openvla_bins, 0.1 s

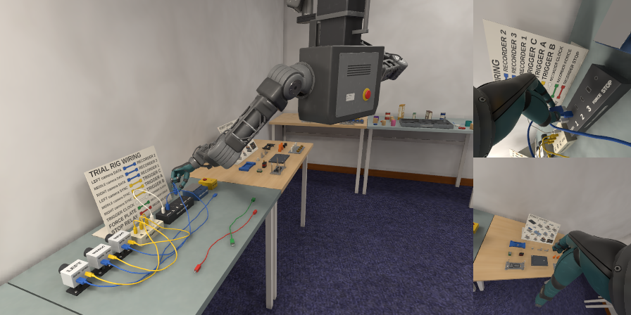R 433 -475 1620, 4 95 31, -60 -22 77, 96, tips 15 -12 123, 21 106 124, 4 106 125, -13 107 122. L -290 150 1382, -25 90 -35, 91 10 -39, 5, tips 17 -33 124, 15 -61 125, 6 -45 62, -10 -43 56. Base. Camera 681, -4 -95 -30

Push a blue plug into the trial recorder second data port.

128 128 128 128 128 128 255 128 128 128 128 128 128 128 128 128 128 128 128 125 137 129 123 127 130 0 128 126 127 129 129 127 128 128 128 128 128 128 128 128 128
